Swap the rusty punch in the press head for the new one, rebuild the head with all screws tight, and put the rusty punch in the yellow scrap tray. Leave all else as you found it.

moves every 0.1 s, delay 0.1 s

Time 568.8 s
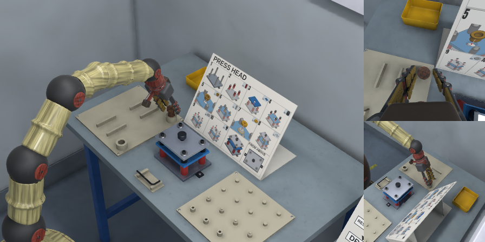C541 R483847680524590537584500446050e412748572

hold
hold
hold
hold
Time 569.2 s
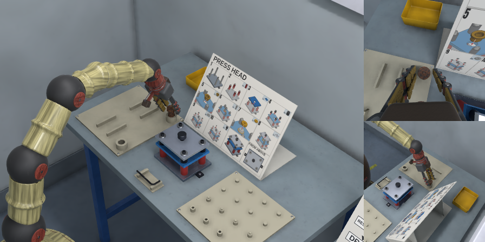C541 R483848680524590536584500446049e412748572

hold
hold
hold
hold
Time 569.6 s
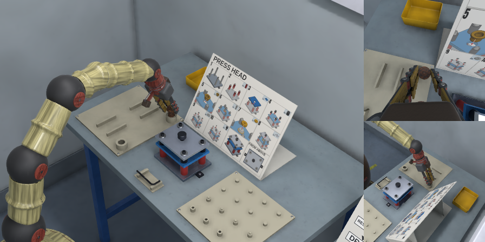C541 R483848680524590536584500446035e412748572

hold
hold
R500488499
R500478499
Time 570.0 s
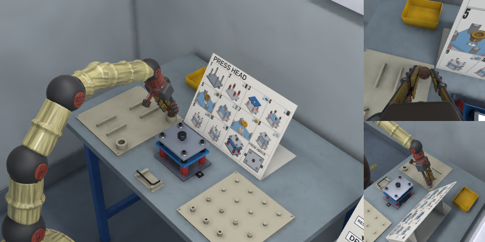C541 R483848680524590536584500446034e412748572

R500469499
R500468500
R502468511
R504472523
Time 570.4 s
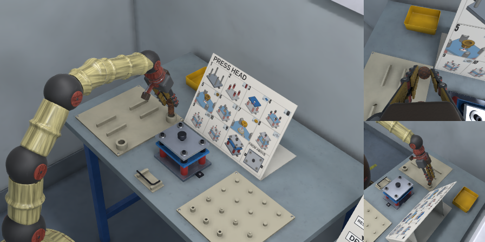C541 R483837680524590536584500446034e411745570

R510487536
R517502543
R525510542
R532507537
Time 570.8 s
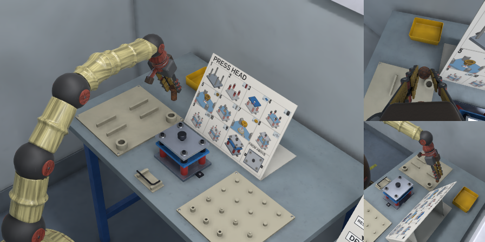C541 R487832695523591535584500445034e416753581

R533504529
R529502522
R521501515
R514499509
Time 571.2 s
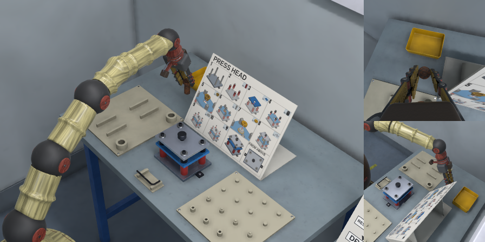C541 R500836709523591535584500446034e427770595

R506498503
hold
R500497498
hold
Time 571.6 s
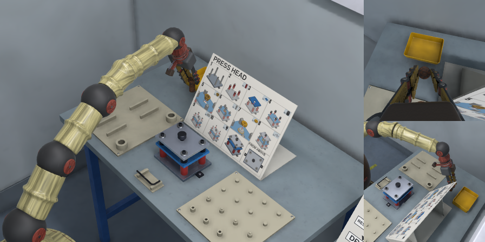C541 R503837712524590536584500446034e429775598

hold
B504500500
B511501500
B518502500
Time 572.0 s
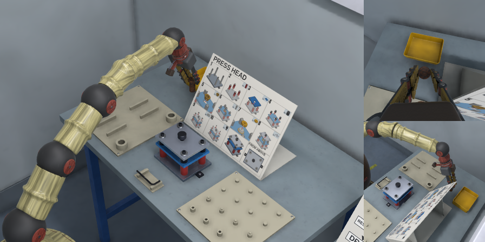C541 R504836712524590536584500446034e430776599

B523502500
B528502500
B531502500
B531502500
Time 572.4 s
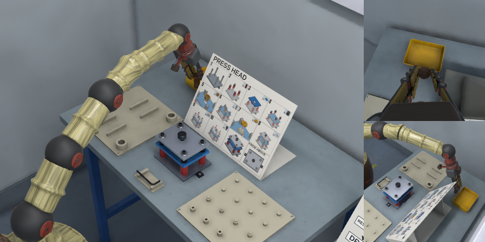C541 R509837721524590536584500446034e435776607

B528502500
B524502500
B519502500
B513501500
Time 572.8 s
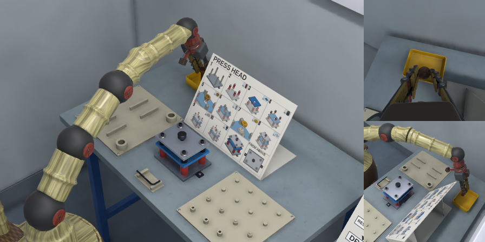C541 R516837731524590536584500446034e441776617

hold
hold
hold
hold
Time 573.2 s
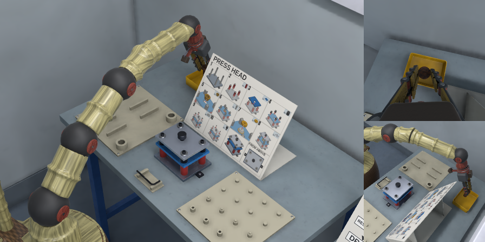C541 R517837734524590536584500446034e443775619

hold
hold
hold
hold
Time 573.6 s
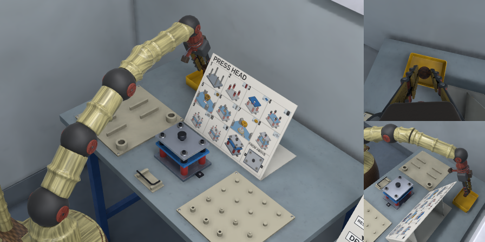C541 R517837734524590536584500446034e443776620

R499498497
R500499498
R500500498
R500501498
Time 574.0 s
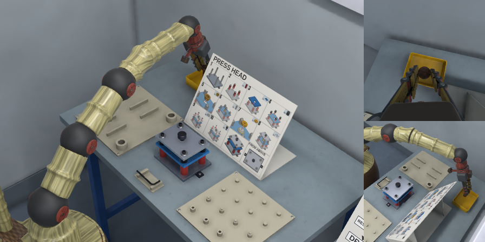C541 R517837734524590536584500446034e443776620

R499502498
R499502498
R499503497
R500503497
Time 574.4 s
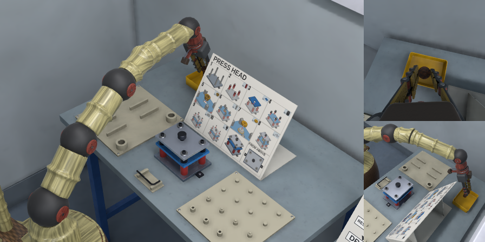C541 R517839734524590536584500446034e443776620

R500503498
R500503498
R499503498
R499503498
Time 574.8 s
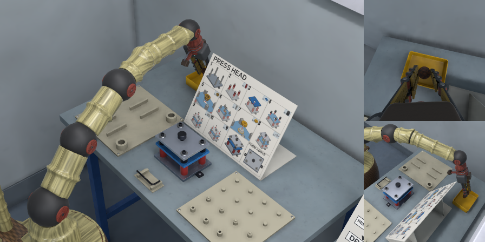C541 R517841734524590536584500446034e443776620

R499502498
R500503498
R500503498
R500503497
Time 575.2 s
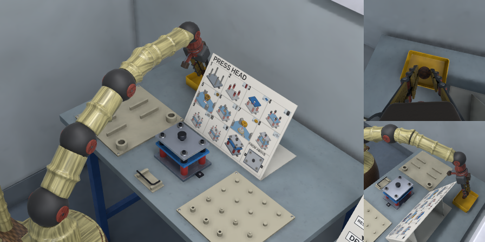C541 R517844734524590536584500446034e443777620

R500502498
R499502498
R499503498
R499503498
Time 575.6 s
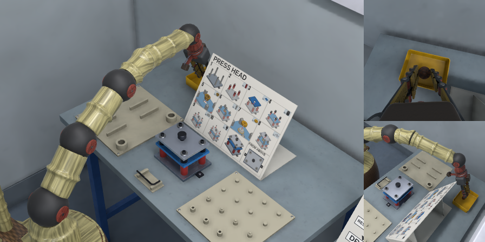C541 R517846734524590536584500446034e443777620

R500503498
R500503498
R500503498
R500503497
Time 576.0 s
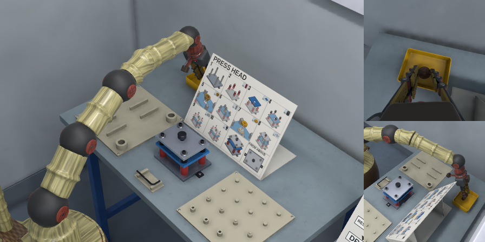C541 R517848734524590536584500446034e443777620

R499504497
R500498498
hold
hold
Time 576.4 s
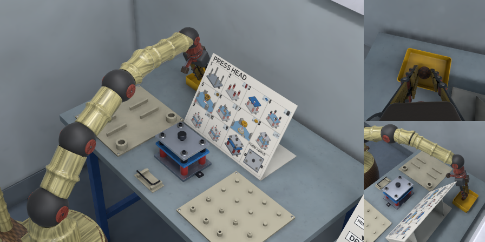C541 R517849734524590537584500446034e443777620

hold
hold
hold
R500498498500500500516
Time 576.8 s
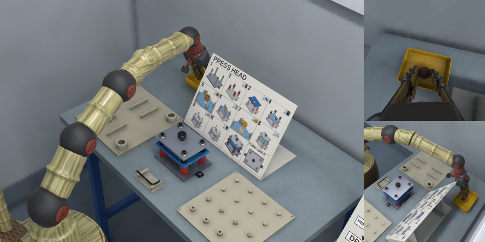C541 R517849734524590536584500446034e443777620

hold
hold
hold
hold
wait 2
